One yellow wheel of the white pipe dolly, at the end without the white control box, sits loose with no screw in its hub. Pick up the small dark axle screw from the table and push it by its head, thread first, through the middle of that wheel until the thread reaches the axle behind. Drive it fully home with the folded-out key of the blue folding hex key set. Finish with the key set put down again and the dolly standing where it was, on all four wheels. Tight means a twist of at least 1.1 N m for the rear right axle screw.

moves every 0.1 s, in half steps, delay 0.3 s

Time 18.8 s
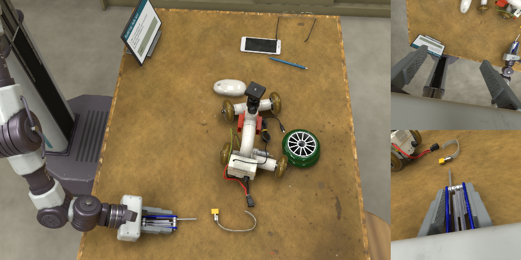C560 R478770337593536500500500400036e392693365 L486652458500600500491500400104e433571505

R499498502500500522500e525430456
R497498501500500536500
R496498499500500543500
R494498501500500550500e516396455
R493498503501498556500
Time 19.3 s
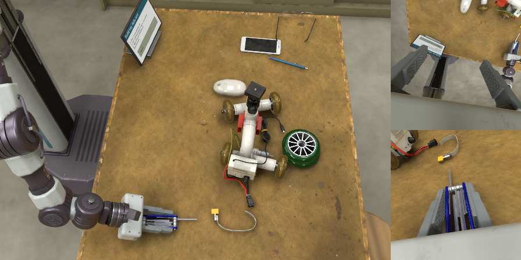C560 R478770337589545500500500400036e394686361 L486652458500600500491500400104e433571505

R492498504501498556500e523436484
R493498503500498553500
R496498502500500546500
R498494503499500538500
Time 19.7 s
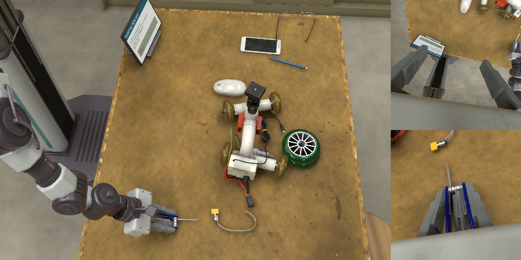C560 R478770337568573500500500400036e398665352 L486652458500600500491500400104e433571505

R498484511499500523500
R500472522
R501466549496498499500
R506464577493496495500
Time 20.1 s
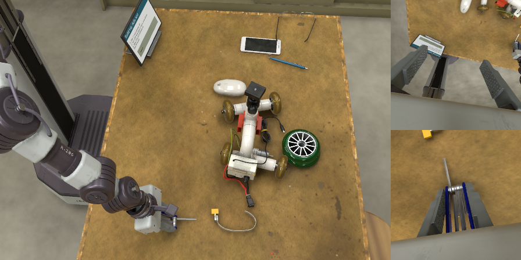C560 R478770337544590500501500400036e405657352 L486652458500600500491500400104e433571505

R510470599492494494500
R512476610493492495500
R514484614495492494500
R514490614493492493500
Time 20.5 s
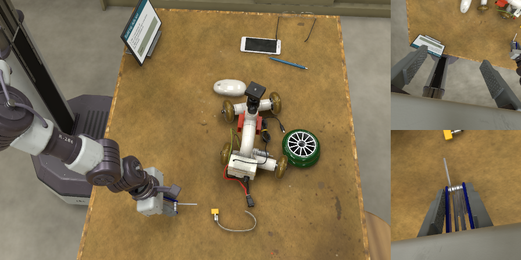C560 R478764348544590498502497400036e404652350 L486652458500600500491500400104e432571506

R515494617492492494500e547510523
R516492615492492494500e557512529
R519494614492492494500e563516536
R518498612492492494500e564522541
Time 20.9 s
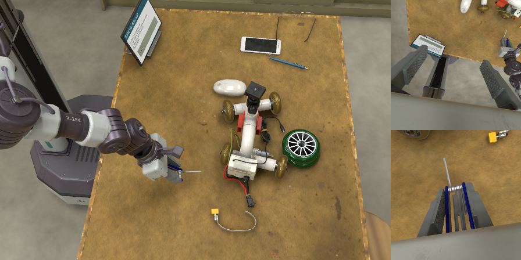C560 R482761371548588496508491401036e407652352 L486652458500600500491500400104e433571506

R522500614492492494500e570524550
R524502611492492494500e572528558
R528504601492492494500e570528564
R532504592493494495500
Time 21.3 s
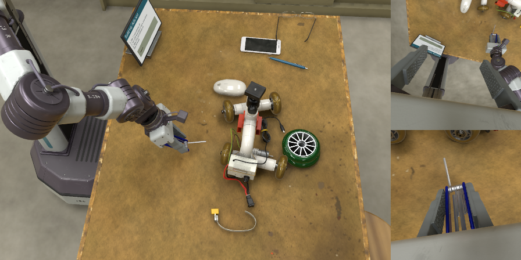C560 R486761394551586494513485402036e419655358 L486652458500600500491500400104e432571505

R532504567496496495500
R527504542
R514500519
hold
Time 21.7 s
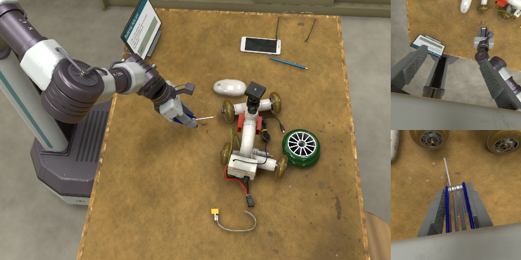C560 R492762414555583492517480404036e433661370 L486652458500600500491500400104e432571505

hold
hold
R499498502
R502498501493500500500
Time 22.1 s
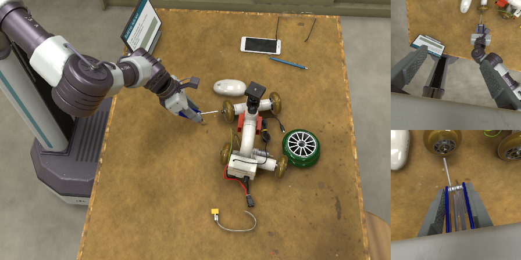C560 R495763417555583492517479404036e436663375 L486652458500600500491500400104e432571505

R507496500483500496500
R508494498480500494500
R506496499
R504496501
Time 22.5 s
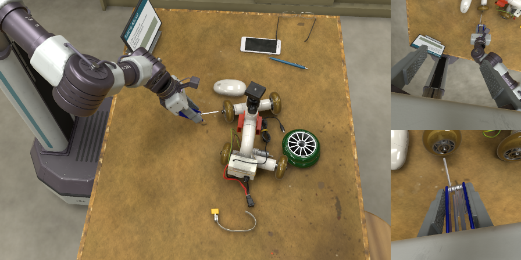C560 R496763417556582490517476404036e437663375 L486652458500600500491500400104e432571505

R503498499
R502498501
R501498503
R501498503506500502500
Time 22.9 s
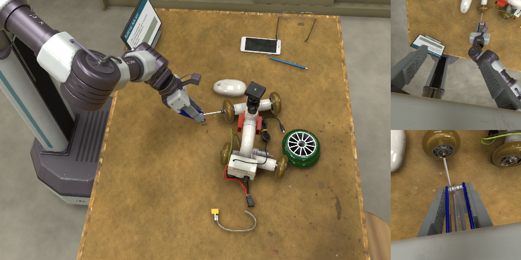C560 R497762416558580484517469406036e439664379 L486652458500600500491500400104e432571505

R501498503517500504500
R500498500524500504500
R500498500528500505500
R502498501524500504500
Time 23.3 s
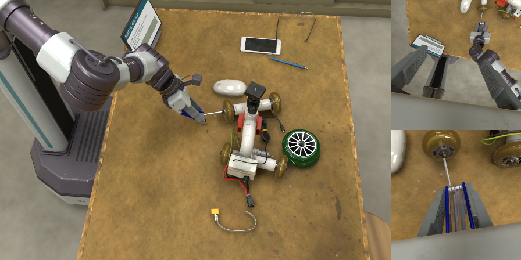C560 R498763416557581486517472405036e439664379 L486652458500600500491500400104e432571505

hold
hold
R499496504
hold
